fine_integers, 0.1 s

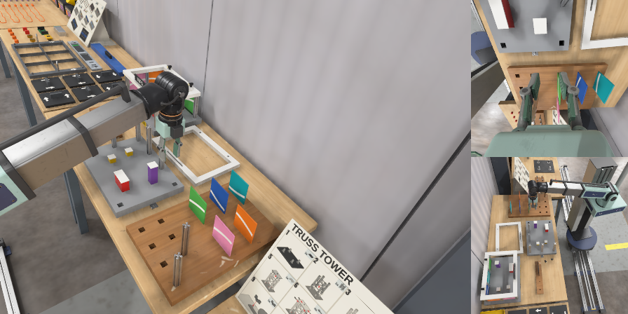R 15 -703 180, 0 0 -100, -20 -98 0, 36. Base. Camera -575 -186 805, 44 -66 -61, -75 -64 15
1455,-70336,18000,31249,-3088,42,3643,0,0,0

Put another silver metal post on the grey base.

-4260,-66979,18300,31263,-3094,-26,3642,-4,2,1
